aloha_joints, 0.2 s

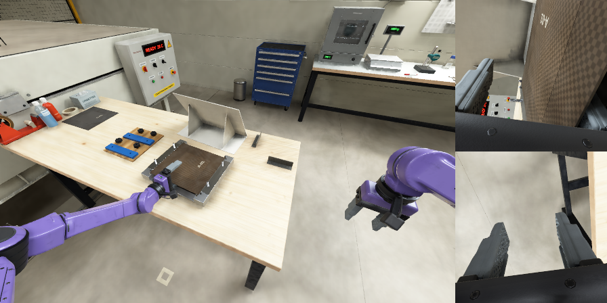R joints 75 103 116 132 -41 -117 100, 338 -389 216, 1 0 -100, 50 87 1, 56. L joints 74 49 68 85 112 -32 -100, 675 191 70, 86 -49 -15, -13 8 -99, 84. Torso joints 808. Base. Camera 134 -5 670, 74 -4 -67, -6 -100 0
[1.293, 0.859, 1.188, 1.475, 1.949, -0.559, -1.753, 0.89, 1.306, 1.796, 2.020, 2.312, -0.714, -2.042, 1.746, 0.59, 0.808, 0.000, 0.000, 0.000]

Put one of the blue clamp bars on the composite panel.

[1.295, 0.891, 1.184, 1.515, 1.955, -0.565, -1.768, 0.89, 1.306, 1.797, 2.020, 2.313, -0.714, -2.043, 1.747, 0.59, 0.808, 0.000, 0.000, 0.000]
